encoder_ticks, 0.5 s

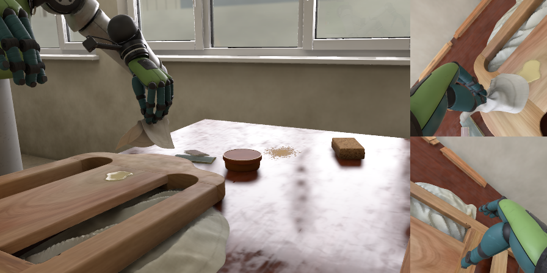R joints 69 16 -53 88 47 -86 28, 624 0 287, 0 0 -100, 89 46 0, 96, tips 15 -12 123, 21 106 124, 4 106 125, -13 107 122, -28 104 102. L joints -2 47 -4 138 26 -92 45, 406 307 145, 0 1 -100, -98 -21 0, 0, tips 15 -37 125, 22 -48 125, 7 -49 126, -12 -47 122, -28 -48 109. Camera 1257 -77 342, -82 51 -26, 53 84 -3
2838,2228,1446,3051,2587,1066,2368,96,15,-12,123,21,106,124,4,106,125,-13,107,122,-28,104,102,2027,2579,2004,3621,2340,996,2557,0,15,-37,125,22,-48,125,7,-49,126,-12,-47,122,-28,-48,109

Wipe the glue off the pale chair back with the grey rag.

2838,2228,1447,3051,2587,1066,2368,96,15,-12,123,21,106,124,4,106,125,-13,107,122,-28,104,102,2212,2439,1777,3524,2197,931,2586,0,20,-76,106,18,-29,115,5,-37,119,-12,-48,122,-28,-48,109
